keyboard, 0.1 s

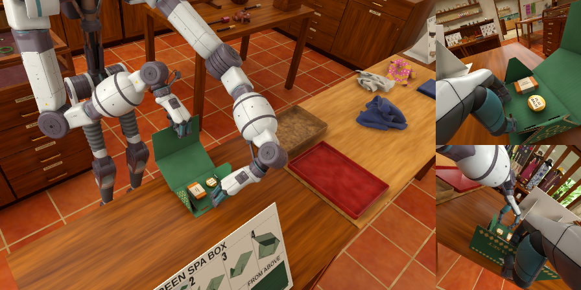R -69 816 918, 4 100 -4, 65 -5 -76, 0, tips 25 38 133, 29 57 132, 8 57 80. L 103 943 745, -25 95 19, 73 5 69, 45, tips 21 -25 153, 30 -90 155, 6 -91 155. Base. Camera 968, 6 68 73, 100 -9 0

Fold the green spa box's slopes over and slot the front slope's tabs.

R> d10 r9 s11 i2 j2 L> z3
